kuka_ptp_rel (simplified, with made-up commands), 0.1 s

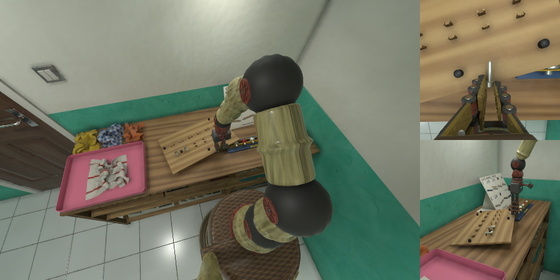R joints 0 6 43 106 2 25 -2, 468 8 92, 1 1 -100, 2 -100 -1, 12. Torso joints 255. Base. Camera 43 175 931, 50 -13 -85, -25 -97 0

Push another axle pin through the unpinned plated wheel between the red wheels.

PTP_REL {A1 2.75, A2 -0.72, A3 0.32, A4 1.03, A5 0.04, A6 -0.61, A7 -2.78}
GRIP(6.7)
